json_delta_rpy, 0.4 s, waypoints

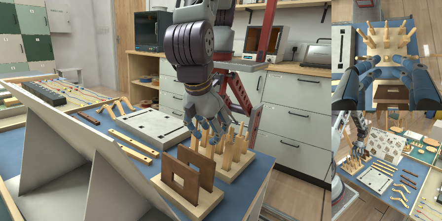R 669 250 117, -44 2 -90, 3 100 0, 25, tips 18 -20 146, 18 20 146, -18 20 146, -18 -20 146. Base. Camera 1093 470 356, -70 -62 -36, -67 74 3

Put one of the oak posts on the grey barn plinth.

{"arm": {"position": {"x": -0.2, "y": 1.8, "z": -27.1}, "rotation": {"roll": 0.0, "pitch": -0.1, "yaw": 0.0}, "thumb": {"thumb_x": 0.0, "thumb_y": -0.5, "thumb_z": -0.1}, "index": {"index_x": 0.0, "index_y": 0.1, "index_z": -0.1}, "middle": {"middle_x": 0.0, "middle_y": 0.1, "middle_z": -0.1}, "ring": {"ring_x": 0.0, "ring_y": -0.1, "ring_z": 0.0}}}
